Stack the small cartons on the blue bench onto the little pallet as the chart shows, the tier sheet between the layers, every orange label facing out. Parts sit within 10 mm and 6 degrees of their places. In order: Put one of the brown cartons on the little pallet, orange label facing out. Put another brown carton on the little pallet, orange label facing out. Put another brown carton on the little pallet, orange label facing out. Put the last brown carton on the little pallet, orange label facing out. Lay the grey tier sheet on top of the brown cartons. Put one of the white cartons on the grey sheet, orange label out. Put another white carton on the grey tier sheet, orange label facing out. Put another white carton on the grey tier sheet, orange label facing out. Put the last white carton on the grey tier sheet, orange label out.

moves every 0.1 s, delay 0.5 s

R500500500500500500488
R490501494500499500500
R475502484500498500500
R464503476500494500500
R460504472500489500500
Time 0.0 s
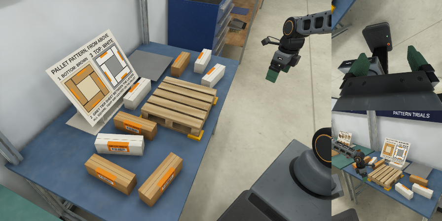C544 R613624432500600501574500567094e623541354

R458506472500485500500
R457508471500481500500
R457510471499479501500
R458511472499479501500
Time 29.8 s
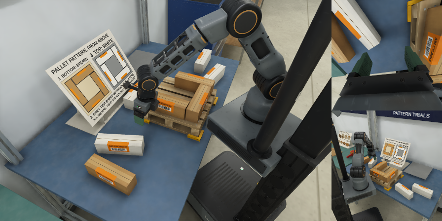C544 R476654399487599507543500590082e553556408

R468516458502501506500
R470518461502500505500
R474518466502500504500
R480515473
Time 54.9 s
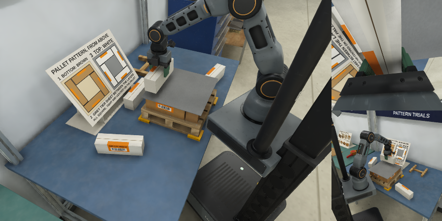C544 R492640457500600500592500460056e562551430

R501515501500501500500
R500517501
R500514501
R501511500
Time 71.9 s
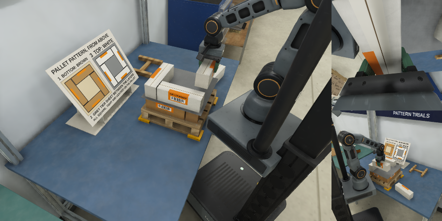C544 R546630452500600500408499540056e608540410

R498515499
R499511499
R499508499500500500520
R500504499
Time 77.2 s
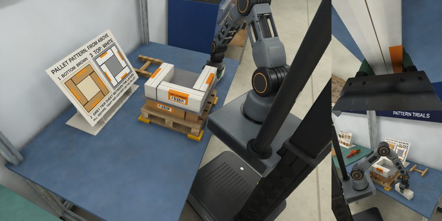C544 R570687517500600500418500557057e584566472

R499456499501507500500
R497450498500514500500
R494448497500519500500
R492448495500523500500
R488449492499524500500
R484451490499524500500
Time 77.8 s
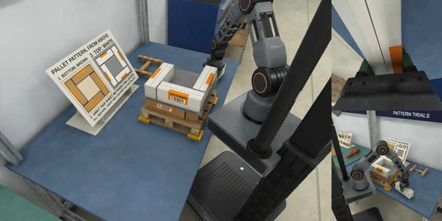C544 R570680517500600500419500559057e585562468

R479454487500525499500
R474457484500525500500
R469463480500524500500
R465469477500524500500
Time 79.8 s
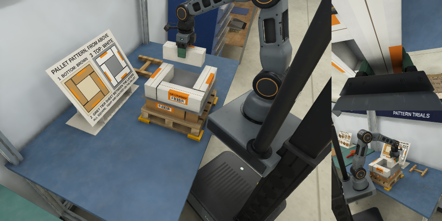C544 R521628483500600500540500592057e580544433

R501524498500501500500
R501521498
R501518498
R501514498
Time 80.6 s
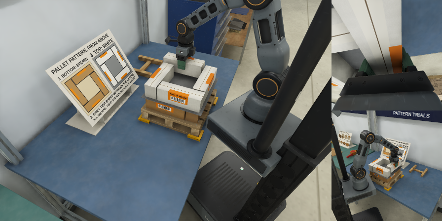C544 R521645481500600500542500591057e576547436

hold
R500500500
hold
hold
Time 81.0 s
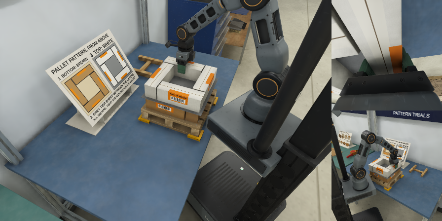C544 R522649481500600501542500591057e574548438

hold
R500481500
R500463501
R502453505
R505454512500500500518
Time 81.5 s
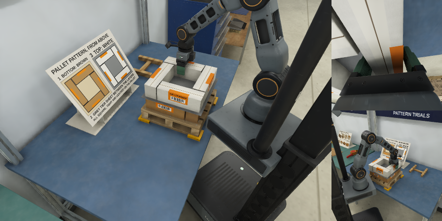C544 R522650481500600500542500591076e574548438

R510460524
R514468534
R516477539499500500500
R517484539
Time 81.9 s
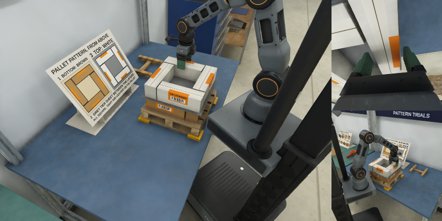C544 R522639481500600501542499591076e577546435

R515490534
R511494527
R506497515
hold
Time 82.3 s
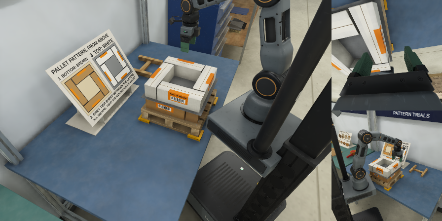C544 R526623493500600500542500591084e582544434

hold
hold
hold
hold
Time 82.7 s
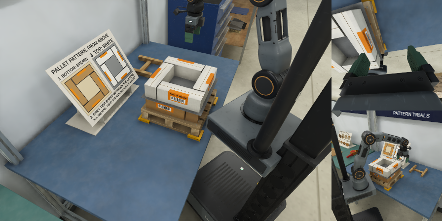C544 R532619506500600499542501591094e582546441

hold
hold
hold
hold
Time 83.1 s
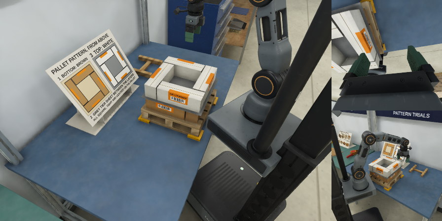C544 R532619506500600500542500591094e582546441

hold
hold
hold
hold
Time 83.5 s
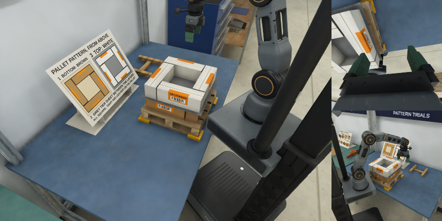C544 R532619506500600500542500591094e582546441

hold
hold
hold
hold
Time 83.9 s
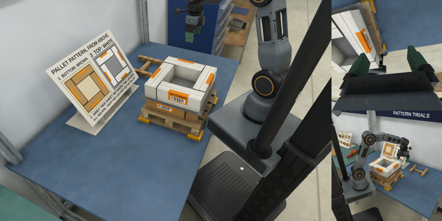C544 R532619506500600500542500591094e582546441

done
